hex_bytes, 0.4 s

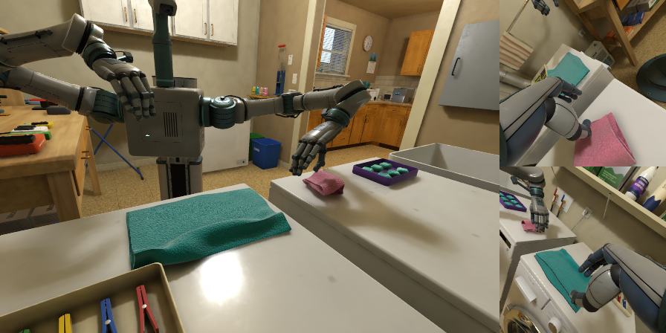R -243 81 532, 28 96 -6, 79 -27 -56, 36, tips 15 22 122, 21 73 123, 4 73 123, -13 74 120, -28 75 108. L 182 217 591, 3 100 -9, 92 1 39, 58, tips 12 -31 120, 21 -104 119, 4 -105 122, -12 -105 119, -29 -102 98. Camera 284, 2 35 94, 100 -5 0

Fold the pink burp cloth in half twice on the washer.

8008008008008008009BC8008008008008008008008008008008008008008008007F690A90773F9377D55D1800800800800800800800800800800800800800800800
